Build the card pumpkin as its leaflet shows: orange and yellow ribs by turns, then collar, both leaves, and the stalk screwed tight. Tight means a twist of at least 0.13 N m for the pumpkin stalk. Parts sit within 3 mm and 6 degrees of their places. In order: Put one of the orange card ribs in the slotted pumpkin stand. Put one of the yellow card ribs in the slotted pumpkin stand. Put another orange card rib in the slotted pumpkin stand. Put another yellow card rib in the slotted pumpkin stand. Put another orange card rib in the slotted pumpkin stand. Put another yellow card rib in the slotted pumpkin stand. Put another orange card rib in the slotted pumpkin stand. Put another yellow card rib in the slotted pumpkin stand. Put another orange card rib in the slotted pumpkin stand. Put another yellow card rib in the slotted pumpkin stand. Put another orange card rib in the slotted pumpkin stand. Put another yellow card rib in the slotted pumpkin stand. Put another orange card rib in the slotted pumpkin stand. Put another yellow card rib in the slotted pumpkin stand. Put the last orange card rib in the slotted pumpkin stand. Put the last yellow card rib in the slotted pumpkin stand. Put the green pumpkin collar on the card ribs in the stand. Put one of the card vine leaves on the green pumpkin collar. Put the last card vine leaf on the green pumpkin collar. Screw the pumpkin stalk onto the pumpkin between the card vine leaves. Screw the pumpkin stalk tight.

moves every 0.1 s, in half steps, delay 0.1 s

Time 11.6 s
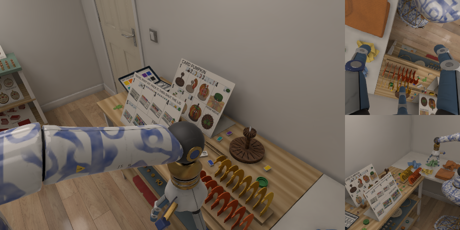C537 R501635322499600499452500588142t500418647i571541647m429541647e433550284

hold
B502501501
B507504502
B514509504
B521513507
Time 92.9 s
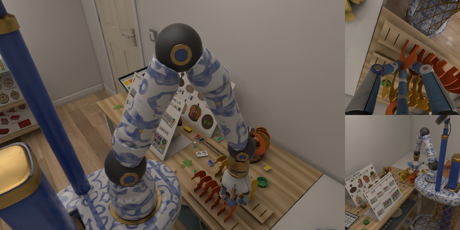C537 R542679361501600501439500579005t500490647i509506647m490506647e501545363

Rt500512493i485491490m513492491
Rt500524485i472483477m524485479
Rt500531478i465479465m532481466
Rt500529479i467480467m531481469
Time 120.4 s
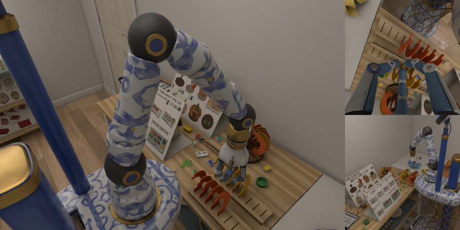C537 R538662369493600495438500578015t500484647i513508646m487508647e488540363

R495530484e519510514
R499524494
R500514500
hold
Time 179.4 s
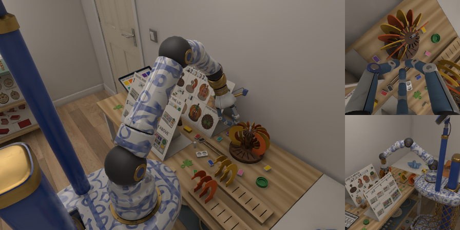C537 R558664450537590478446502416014t500485646i513507646m487507646e498565405

R485484459502534504500
R482496457502536504500
R480500456502536504500e491486489
R480498456504534505500e491486489
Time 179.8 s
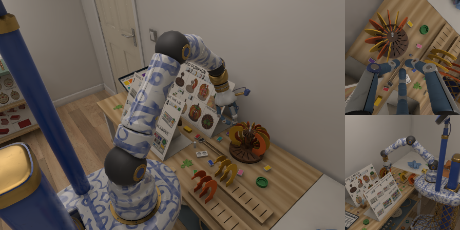C537 R554660441529592472427502431014t500485646i513507646m487507646e497560401

R482500457504534505500e496486485
R484500457503536502500
R483502455502536504500
R483500455504534505500
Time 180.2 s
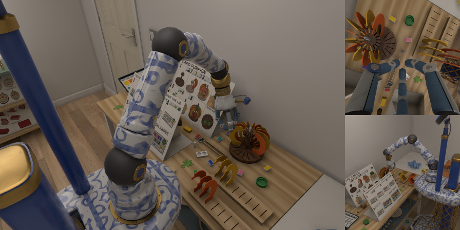C537 R550660432519593469412502453014t500485646i513507646m487507646e495557398

R483500455505534504500
R481500454504536501500
R480500456504534501500
R482500457504534501500
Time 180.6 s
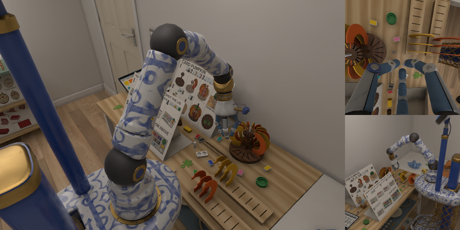C537 R546660421509595469402502479014t500485646i513507646m487507646e495553393

R483500455504534501500
R483500455506534502500
R481500454506534502500
R482498453504534501500
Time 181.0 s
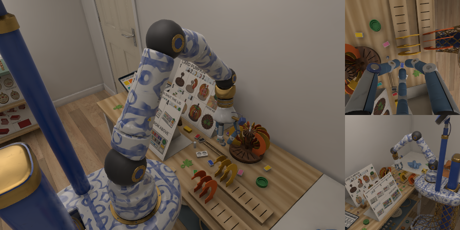C537 R542660412500596472400502505014t500485646i513507646m487507646e493549387

R482498453504536501500
R481498454504536501500
R480500456504534501500
R479500458504534498500
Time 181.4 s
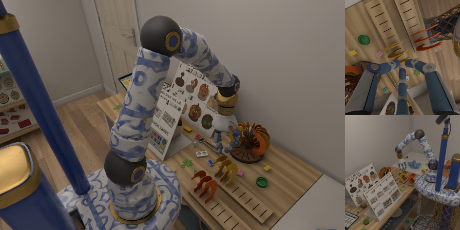C537 R537660401493597477405501532014t500485646i513507646m487507646e491545381

R479500458504534498500
R478498455504534498500
R481496454504534498500
R483496455504534498500
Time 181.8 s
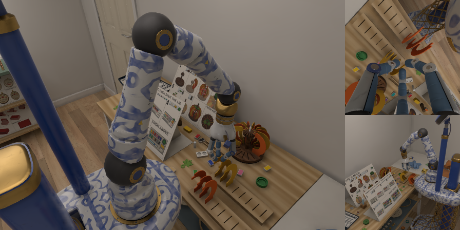C537 R533660392490598483417501555014t500485646i513507646m487507646e487542374

R483504458504532498500
R481512464503528500500
R487524473501524498500
R492532480501518498500
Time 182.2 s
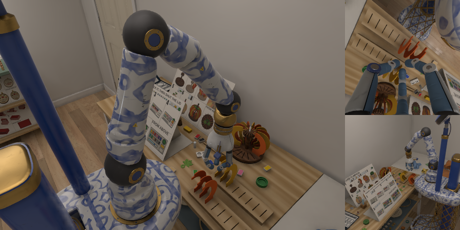C537 R529661383488599489433500574014t500485646i513507646m487507646e484540369

R497532488
R499524494500502500500
R500514497500502500500
hold
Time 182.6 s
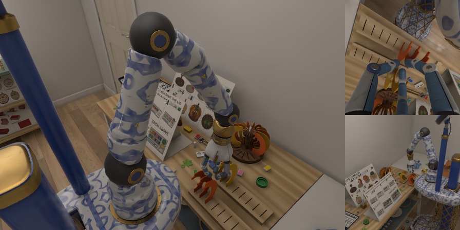C537 R528668380488599490439500579014t500485646i513507646m487507646e488541370

hold
hold
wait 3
R497514500t500498500i502502500m498501500
R494528501502500501500
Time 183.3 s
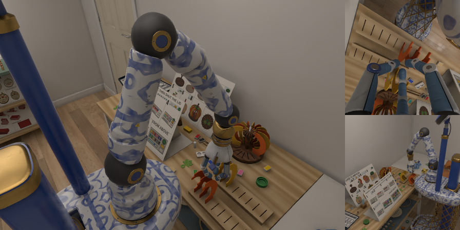C537 R528668380488599491440500580014t500485646i513507646m487507646e488541370

R497534500t500498500
R503534500
R501530498e520514520
R501522498
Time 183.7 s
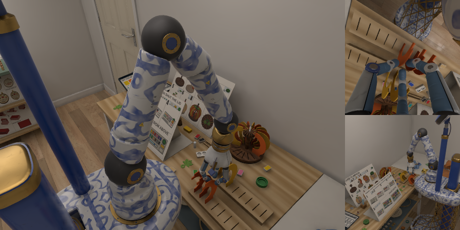C537 R527675380487599491440499580019t500483647i515509646m485508646e494544374

R500514497
R501508498
hold
hold
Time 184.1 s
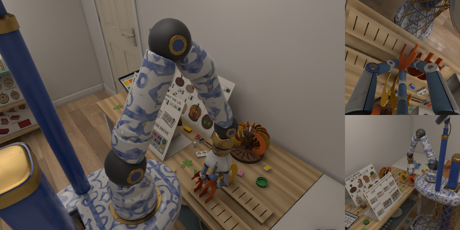C537 R527679379487599491440499580019t500482647i515509646m485509646e496546376

hold
Rt500505500i496497500m504498500
hold
Rt500505500
Rt500505500i496498500m504498500
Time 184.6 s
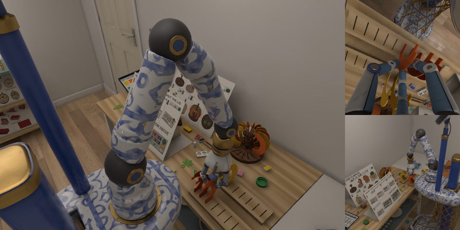C537 R527679379487599491440499580013t500486647i513507647m487507646e496546376

Rt500505500i496498500m504498500
Rt500505500i496498500m504498500
Rt500499500i500499500m505497500
hold
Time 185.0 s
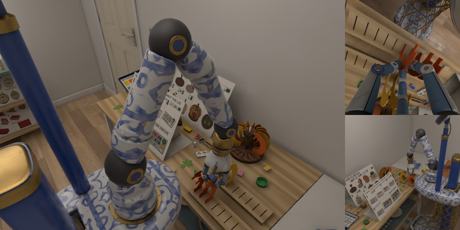C537 R527679379487599491440499580006t500490647i509506647m490506647e496546376

Rt500499499m505496499
Rt500509496i491495495m508495494
Rt500521489i477487484m520487484
Rt500530480i467481470m530482470
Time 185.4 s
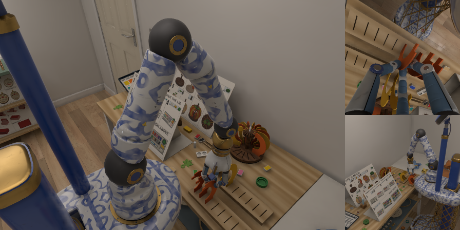C537 R527679379487599491440499580003t500489647i509505646m494504647e496546376

Rt500530478i466480467m532480467
R500498500t500529479m532480467
R501492498i468480468
R501480498
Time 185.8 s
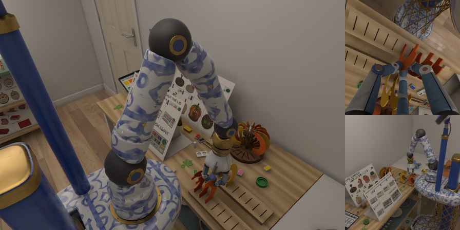C537 R527679379487599491440499580000t500492646i505504645m496504645e496546376

R500464500
R502446501
R502430501
R502418504
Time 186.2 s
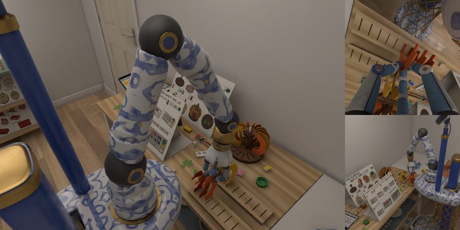C537 R528671379487599491440499580000t500492646i505504645m496504645e490542372

R503410502
R503412502500506500500
R504422508500516500500
R505440514499526502500
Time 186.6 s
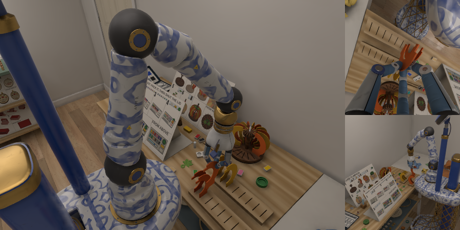C537 R528652380488599492441499581000t500492646i505504645m496504645e478537362

R505460516499532502500
R509476519499536502500
R510484520500536500500
R510490520502536501500
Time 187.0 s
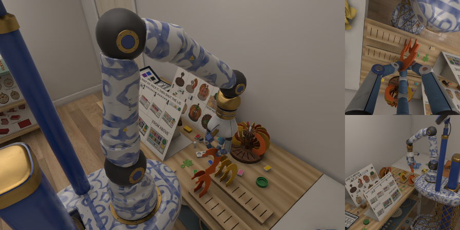C537 R529642383486599494461500592000t500492646i505504645m496504645e474536360

R509494519502536501500
R509496519500536500500
R510496520500536500500
R510498520500536500500
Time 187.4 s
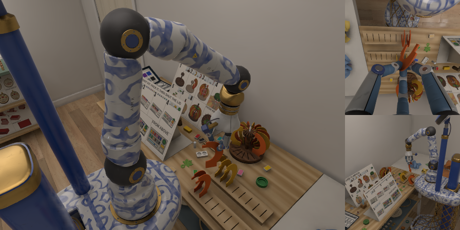C537 R531641388485599499488500599000t500492646i505504645m496504645e476537361

R510498520501534498500
R510498520501534498500
R509498519500536500500
R509498519500536500500
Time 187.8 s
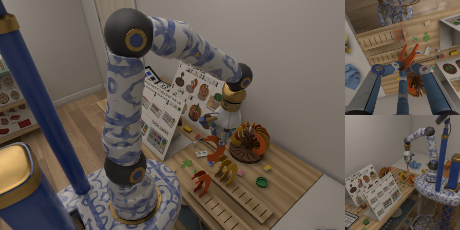C537 R533640392486599503515500599000t500492646i505504645m496504645e477537363

R509498519501536498500
R510498520501536498500
R512500521500534500500
R510500520500534500500
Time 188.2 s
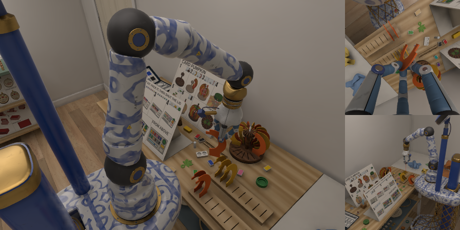C537 R536640397488599506542499591000t500492646i505504645m496504645e478537364

R509496519501536498500
R507496517501536498500
R507498517502536501500
R509500519502536501500
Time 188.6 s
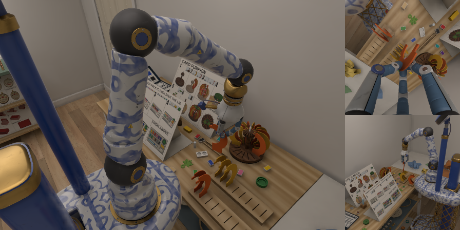C537 R538639401490599509565499576000t500492646i505504645m496504645e479538366

R509500519500536500500
R509498519500536500500
R509498519500536500500
R506498519500534500500
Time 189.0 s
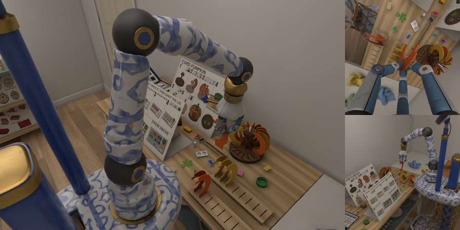C537 R539639405492599512584500555000t500492646i505504645m496504645e480538368

R506498522500534500500
R509498521500536500500
R509498521501536498500
R506498522501536498500
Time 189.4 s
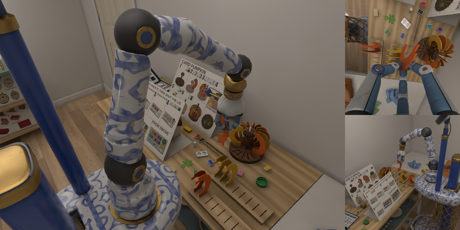C537 R541639410496599513595500530000t500492646i505504645m496504645e480539370

R505498521500536500500
R506498519500536500500
R508498520500534500500e496504519
R508498520500534500500
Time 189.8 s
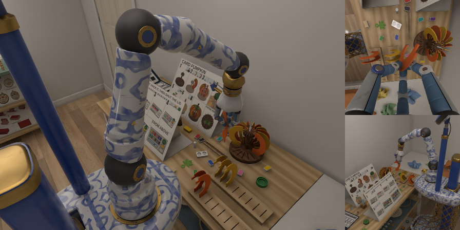C537 R543639415500599514600500502000t500492646i505504645m496504645e480539372

R508500523498536499500
R510498520498536499500
R509498519500536500500
R509498519501536498500
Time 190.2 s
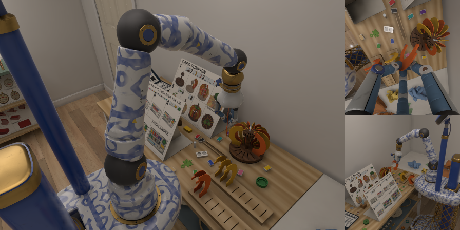C537 R545638420504599512597500475000t500492646i505504645m496504645e480540376

R512498518501536498500
R510498520500534500500
R511498523500534500500
R511498523500536500500
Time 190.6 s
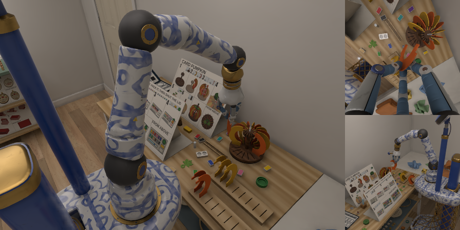C537 R547638424507599511587499450000t500492646i505504645m496504645e480542380

R509498521500536500500
R508498520500536500500
R509498519500536500500
R509498519500536500500
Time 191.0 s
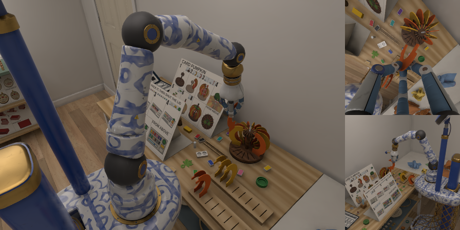C537 R549638429509599508569500428000t500492646i505504645m496504645e480544385

R509498521501534498500
R509498521501534498500
R509500519500536500500
R512500518500536500500
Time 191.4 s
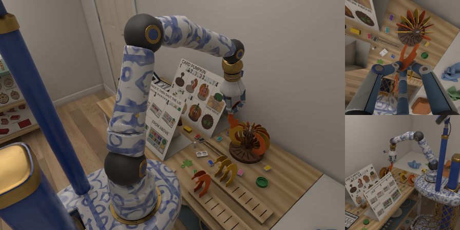C537 R551637433511599506547500412000t500492646i505504645m496504645e480546390

R510498520500534500500
R508498516500526500500
R504500508500514500500
hold
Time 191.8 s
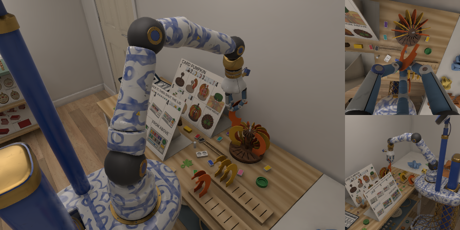C537 R553637437512599503524500403000t500492646i505504645m496504645e481550396

hold
R503500507500514500500
R507500517500530500500
R508504523500536500500
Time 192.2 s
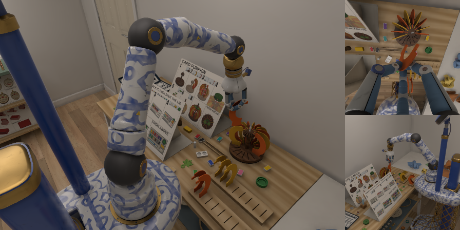C537 R554637438512599502517500402000t500492646i505504645m496504645e481550397

R508514520500534500500
R507534517500530500500
R505554516500526500500
R503578510501516498500
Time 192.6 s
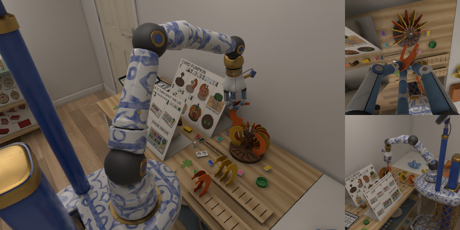C537 R556641443512599498492499400000t500492646i505504645m496504645e482556404

R503592500
R504592498500500497500
R503584500501498496500
R503568500500498493500
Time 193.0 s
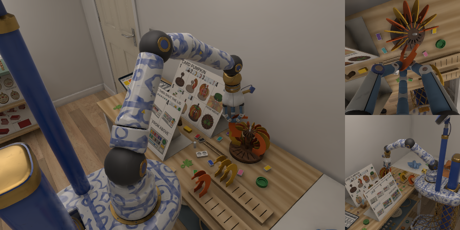C537 R556660444513599497485499401000t500492646i505504645m496504645e485563410

R501550498
R500534500501500496500
R500520500
R500508500
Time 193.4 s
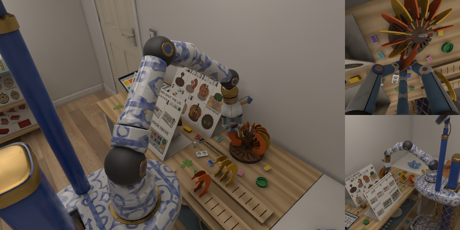C537 R557672444516599497485499401000t500492646i505504645m496504645e486567414

hold
hold
hold
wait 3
R498504499501500498500
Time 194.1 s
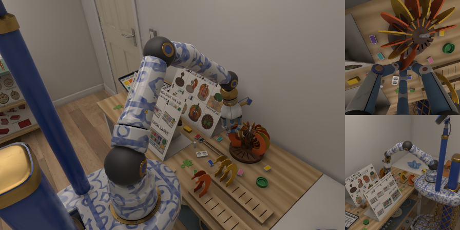C537 R557673444517599497485500401000t500492646i505504645m496504645e486568414

R498508499503502500500
R498504499503502500500
hold
hold
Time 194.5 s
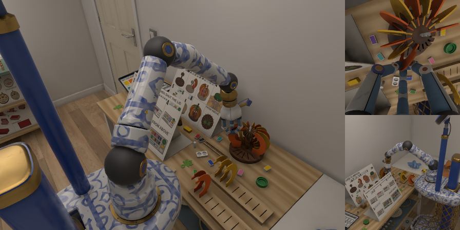C537 R557674444517598499484501401000t500492646i505504645m496504645e486568414

hold
hold
R500500500
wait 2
R500502500
R502502501
R503504500502500501500
R501504498
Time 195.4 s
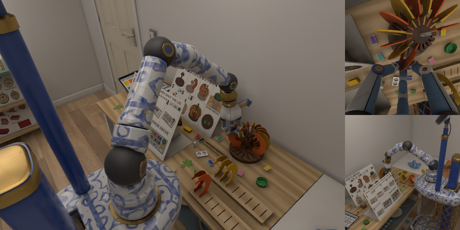C537 R557675444517598499484501401000t500492646i505504645m496504645e487568414

R500504500
R500506500
R500508500
R500508500
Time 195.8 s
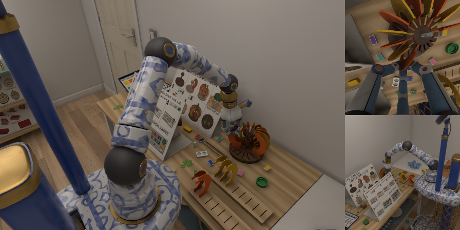C537 R557676444517599499484502401000t500492646i505504645m496504645e487568414

hold
hold
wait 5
R498500499t500515491i482489487m518488486
R498500496t500499500i499500500m501500500
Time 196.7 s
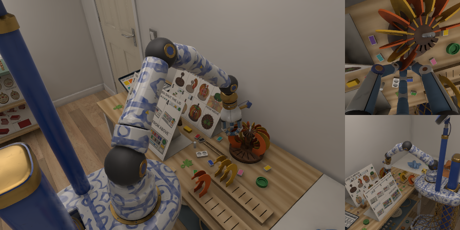C537 R557677444517599499484502401000t500492646i505504645m496504645e488569415

Ri501500500m499500500
Rt500499500i501501500m499501500
Rt500499499i501501499m499501499
R500500497t500498499i501501499m498501499
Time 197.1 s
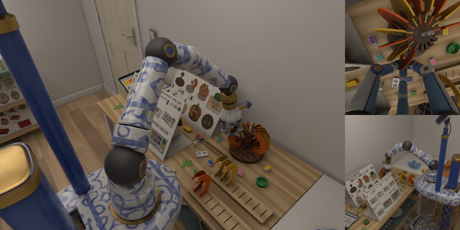C537 R557677443517599499484502401003t500489647i508506646m494506646e488569414

Rt500497499i502501499m497501499
Rm498501500
Ri502501500m497501500
Rt500499501i503501501m497501501
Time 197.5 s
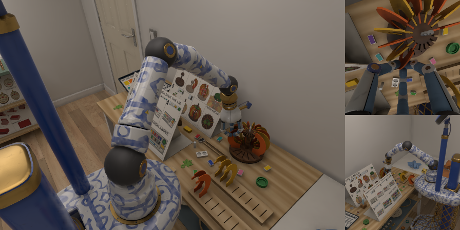C537 R557677443517599499484502401009t500486645i510507645m491507645e488568414

Rt500499501m496501501
Ri503500501
Ri502500501
hold
Rt500499500
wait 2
R500496500
R501490498
R504476498
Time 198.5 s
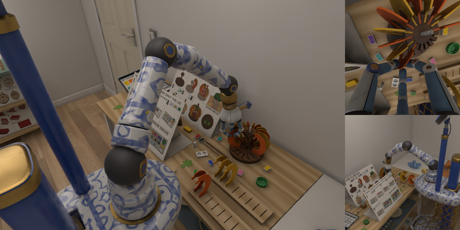C537 R557677443517599499484502401014t500484646i513507646m487508646e487568414

R506460499
R503442500500498500500
R498432499500494500500
R497446493500482500500
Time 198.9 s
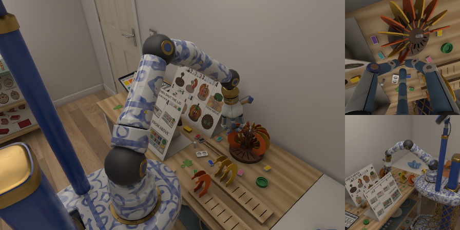C537 R557668443517599500485502401014t500484646i513507646m487508646e486564412

R497472488500470500500
R498488486498466499500
R496494485498464499500
R496496485500464500500
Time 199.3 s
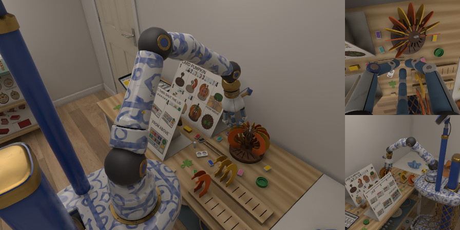C537 R557661441517598503504502400014t500484646i513507646m487508646e485558406

R497498483500466500500
R499500484500464500500
R498500486500464500500
R499500484500464500500
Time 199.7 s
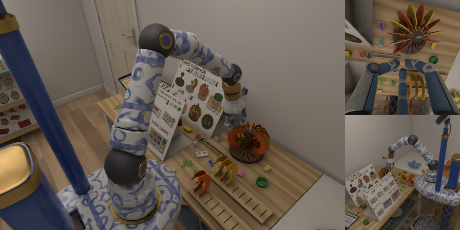C537 R556660438516598507532502405014t500484646i513507646m487508646e487555400

R500500483500464500500
R499500484500466500500
R496498485500466500500
R497498483500464500500
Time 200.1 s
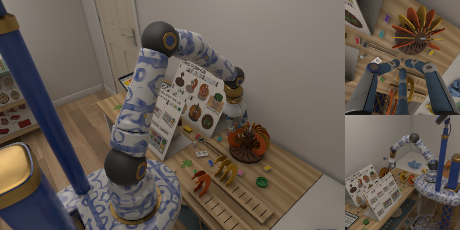C537 R556660434514598511556501417014t500484646i513507646m487508646e490552395

R500500483500464500500
R499500484502464501500
R498500486502464501500
R498498486500466500500
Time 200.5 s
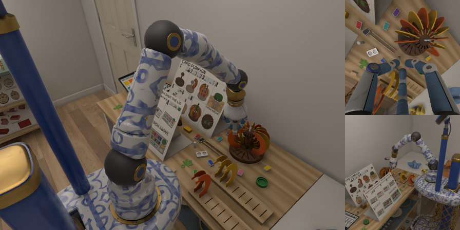C537 R555660431511598515577502436014t500484646i513507646m487508646e492550390

R498498486500466500500
R499500487500464500500
R501500486500464500500
R499500484500464500500
